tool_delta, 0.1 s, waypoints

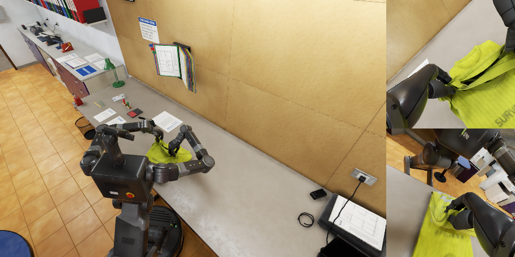R -207 1181 1000, -9 99 -6, -85 -11 -52, 0, tips 13 47 122, 26 55 125, 3 60 127, -13 51 122, -27 53 109. L -347 1181 1149, -11 99 -10, -72 -15 -68, 2, tips 13 -42 126, 20 -58 126, 4 -58 127, -12 -48 121, -28 -51 110. Base. Camera 1359, -4 68 74, 100 6 0

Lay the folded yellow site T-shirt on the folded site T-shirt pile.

R493474520501500504500t507529482i493480490m502484493r500501500l500500500 L498476520497500498498t508454475i499524489m500515493r501503498l500499500 B500500500
